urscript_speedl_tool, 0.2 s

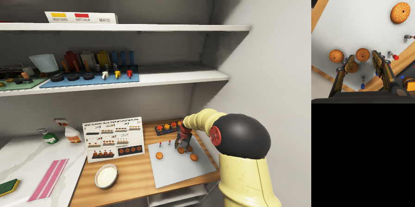R 205 753 474, 0 100 0, -83 0 56, 66. Base. Camera 807, 0 57 82, 100 0 0

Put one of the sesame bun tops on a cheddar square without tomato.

speedl(in_tool([-0.009, -0.005, 0.060, 0.00, 0.00, 0.00]), a=5)
rq_move(128)
set_base([0.000, 0.000, 0.00])
